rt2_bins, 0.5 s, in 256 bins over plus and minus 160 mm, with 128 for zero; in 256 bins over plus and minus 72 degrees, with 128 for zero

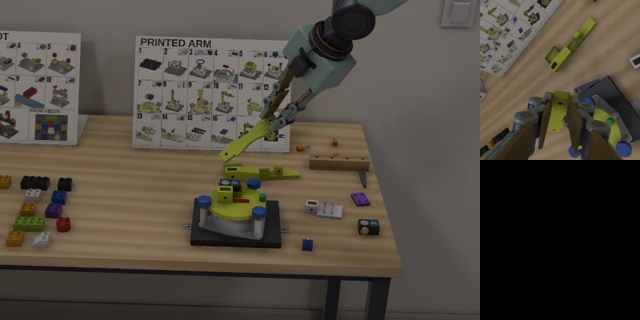R 745 -440 1049, 39 -35 -85, -58 62 -53, 23. Base. Camera 836 1162 1813, -1 -88 -48, -100 -1 4

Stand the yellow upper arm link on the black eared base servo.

0 164 164 159 102 164 148 255 128 128 128
